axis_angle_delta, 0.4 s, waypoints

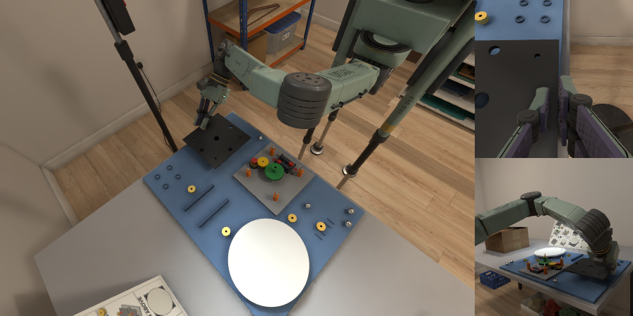R 638 -337 71, 71 6 -70, 4 -100 -5, 9. Base. Camera 894 138 666, -34 -40 -85, -71 70 -4

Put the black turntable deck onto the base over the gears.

position: 0.0 0.0 1.6; rotation: -0.97 0.01 0.25 0.8; gripper: 0.0
base: -0.1 0.0 0.0
